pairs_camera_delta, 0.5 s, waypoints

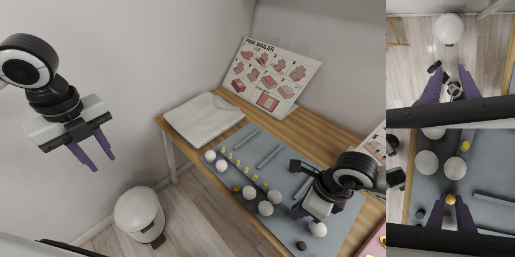R 319 262 517, 0 69 73, 71 -51 48, 22. L -236 82 425, 0 69 73, 69 -52 50, 36. Base. Camera 588, 0 -69 -73

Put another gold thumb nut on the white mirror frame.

R: position x=+25 y=-29 z=-52 rotation rx=-0.4 ry=-2.4 rz=-3.1 grip=-5 | L: position x=+0 y=+0 z=+0 | base forward=+0 left=+0 turn_left=+0.0
